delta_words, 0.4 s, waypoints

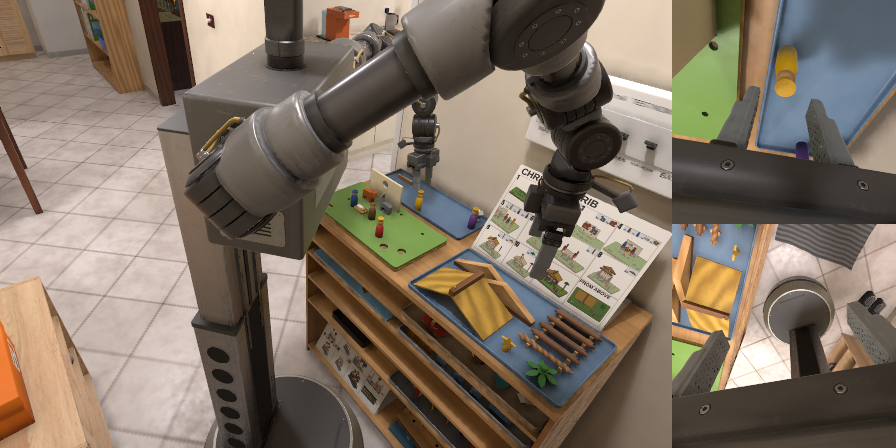R 363 452 555, 0 100 0, -34 0 -94, 110. L 330 749 1260, 11 98 -14, 80 0 60, 44. Base. Camera 862, 2 59 80, 100 -4 0

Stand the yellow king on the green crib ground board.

R away 1 L left 1 down 67 near 1 tipaway 0 B500500500
